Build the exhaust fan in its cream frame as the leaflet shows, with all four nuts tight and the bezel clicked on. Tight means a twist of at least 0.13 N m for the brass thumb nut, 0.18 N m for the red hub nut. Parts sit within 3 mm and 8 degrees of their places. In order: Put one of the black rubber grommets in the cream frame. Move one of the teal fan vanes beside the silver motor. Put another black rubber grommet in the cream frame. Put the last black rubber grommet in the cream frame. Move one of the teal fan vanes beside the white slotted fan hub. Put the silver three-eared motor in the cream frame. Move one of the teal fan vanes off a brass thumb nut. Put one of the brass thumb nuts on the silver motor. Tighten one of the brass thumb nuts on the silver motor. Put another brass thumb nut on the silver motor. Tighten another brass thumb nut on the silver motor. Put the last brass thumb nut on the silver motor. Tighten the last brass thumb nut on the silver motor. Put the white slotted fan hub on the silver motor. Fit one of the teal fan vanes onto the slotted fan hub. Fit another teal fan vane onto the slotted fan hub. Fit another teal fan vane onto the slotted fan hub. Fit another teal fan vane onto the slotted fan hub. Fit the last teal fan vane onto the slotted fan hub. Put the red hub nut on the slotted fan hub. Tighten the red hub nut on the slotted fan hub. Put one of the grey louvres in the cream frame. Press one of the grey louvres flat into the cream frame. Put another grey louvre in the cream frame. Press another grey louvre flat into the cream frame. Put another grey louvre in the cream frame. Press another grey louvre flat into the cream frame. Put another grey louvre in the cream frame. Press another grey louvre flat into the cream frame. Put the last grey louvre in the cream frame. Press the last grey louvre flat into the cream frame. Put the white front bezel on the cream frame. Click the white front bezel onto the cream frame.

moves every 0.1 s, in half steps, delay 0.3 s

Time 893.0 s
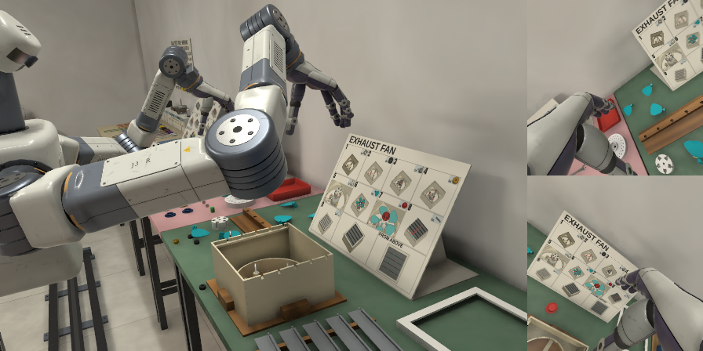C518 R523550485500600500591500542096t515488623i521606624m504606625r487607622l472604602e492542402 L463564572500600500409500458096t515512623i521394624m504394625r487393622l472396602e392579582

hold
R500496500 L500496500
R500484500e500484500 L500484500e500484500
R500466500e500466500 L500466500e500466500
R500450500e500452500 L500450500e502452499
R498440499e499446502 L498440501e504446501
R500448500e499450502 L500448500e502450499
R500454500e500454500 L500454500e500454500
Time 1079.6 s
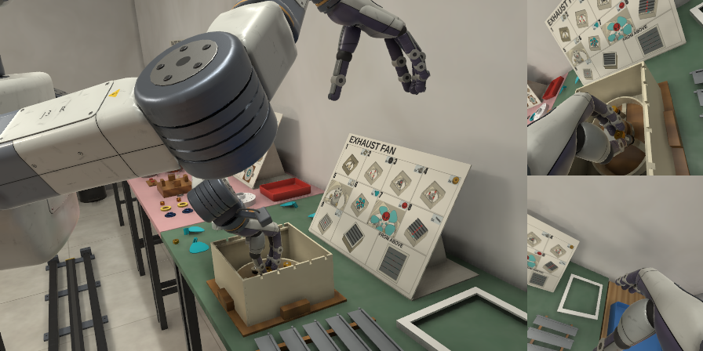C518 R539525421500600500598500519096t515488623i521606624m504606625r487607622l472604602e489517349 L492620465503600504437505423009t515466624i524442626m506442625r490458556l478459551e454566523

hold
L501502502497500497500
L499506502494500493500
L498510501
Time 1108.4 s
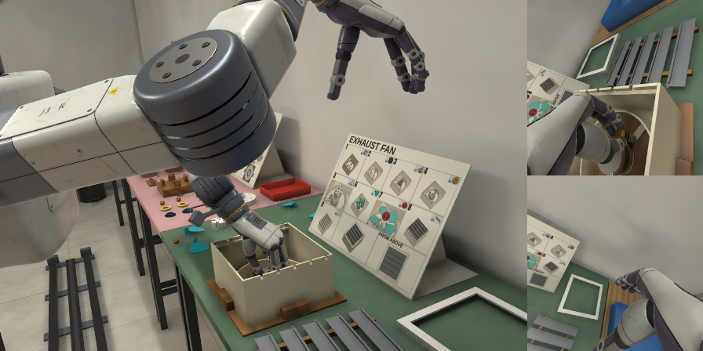C518 R539525422500600500598500519096t515488623i521606624m504606625r487607622l472604602e489517348 L492624465506600504413503549008t516464624i524441626m505443624r490460558l479461553e433557549

L498500499509566485500
L498500501511560485500t501485495r500499499l500499499
L498500501507546488500
hold
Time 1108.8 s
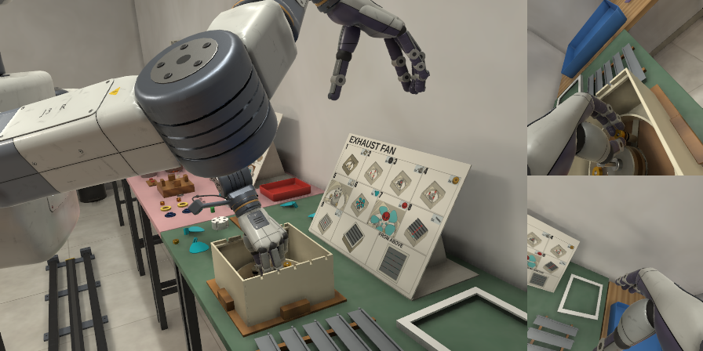C518 R539525422500600500598500519096t515488623i521606624m504606625r487607622l472604602e489517348 L492624465513599502456504590008t515465624i523441625m505443625r490459557l479459552e438541549

hold
hold
hold
L500500500501492502500t500490497i499506498m500504498r500499500
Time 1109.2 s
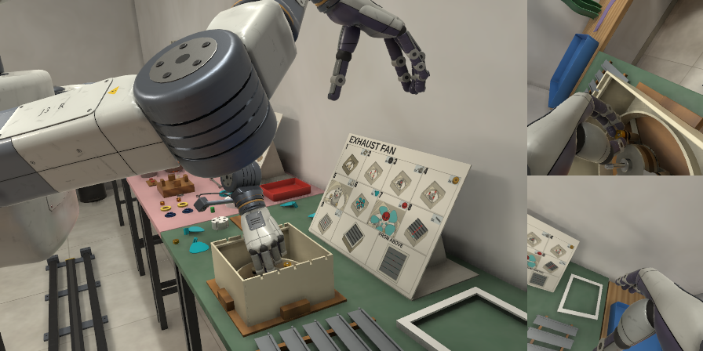C518 R539525421500600500598500519096t515488623i521606624m504606625r487607622l472604602e489516348 L492624465522598501485502599008t515465624i523441625m505443625r490458556l478458551e442534547

L500498500497482505500t500497499i500502499m500501499
Re501500502 L500498500496464509500t500501500i500499500m500499500r500501500e493508506
L500500500493450512500t500503500i500496500m500497500r500501500
L502500499491442515500t500505500i500494500m500494500
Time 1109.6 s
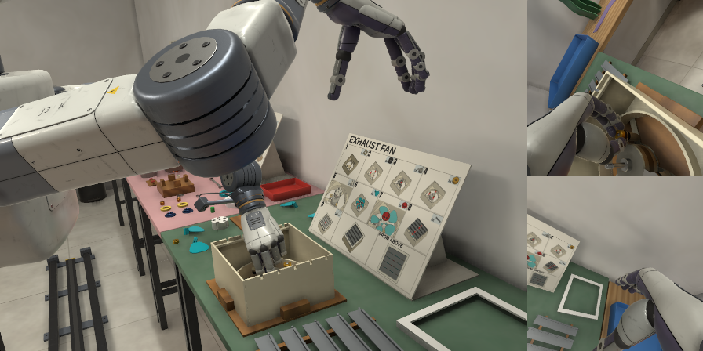C518 R539525421500600500598500519096t515488623i521606624m504606625r487607622l472604602e489516348 L492624465521598502484502599008t515465624i524441625m505443625r490458556l478458551e442534547

L502500499491438513500t500505500i500494500m500493500r500501502l500501501
L502500499492426510500t500503500i500497500m501494500r500501506l500502505
L502500499493416506500m501498500r500501505l500502504
L502500501495402503500l501501506e486580487
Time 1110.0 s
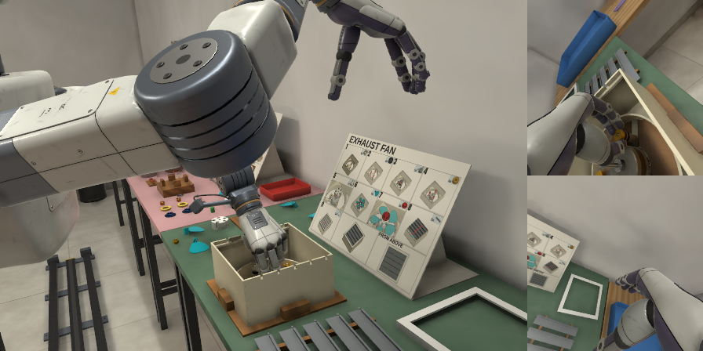C518 R539525421500600500598500519096t515488623i521606624m504606625r487607622l472604602e489517348 L492624465513599503456503590016t515469624i524438625m505439625r490458556l478458551e439539549

L502500499498392501500r500500502
L503498497502386499500r500500502l501500504
L503500495506386498500r500500502l500500502e554572420
L502500493510386497500r500500502
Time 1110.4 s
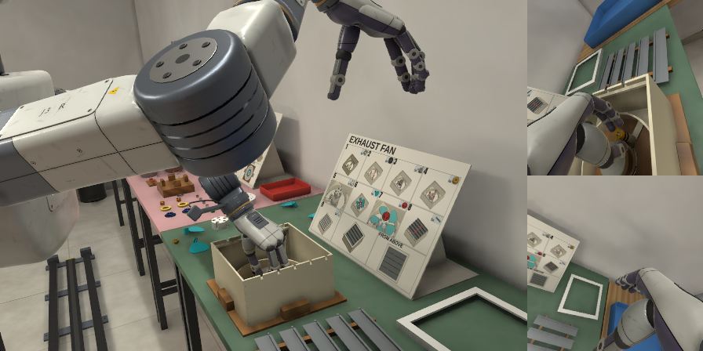C518 R539525422500600500598500519096t515488623i521606624m504606625r487607622l472604602e489516348 L492624465506600503416503554023t515472624i524434625m506434625r490460561l478461555e434554549

L500502494514388496500r500500502e567562385
L498500494514416498500r500500502
L499500496508458500500
hold
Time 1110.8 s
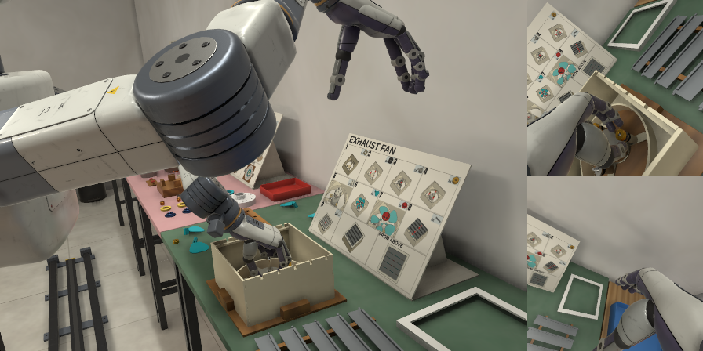C518 R539525422500600500598500519096t515488623i521606624m504606625r487607622l472604602e489516348 L493624465502600508402504480023t515472624i524434625m506435625r490460564l479461559e442568536

hold
L498500501
Lt500495500i500505500m500505500
hold
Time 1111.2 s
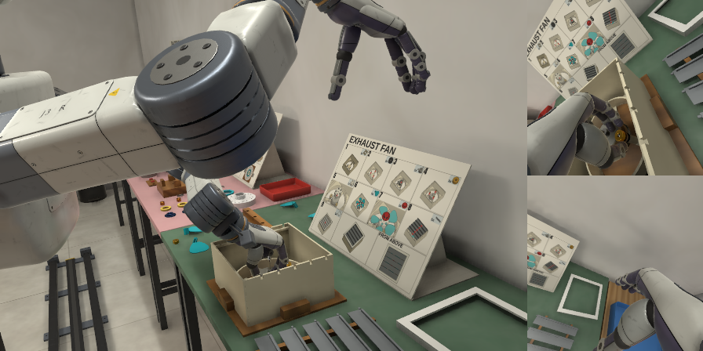C518 R539525421500600500598500519096t515488623i521606624m504606625r487607622l472604602e489517348 L493624465499599514417507445023t515472624i524434625m506435625r490460566l479461559e448574524

Li500505500m500505500
Lt500496500i500505500m500505500
Lt500501500i500505500m500505500
Lt500499500i500501500m500501500
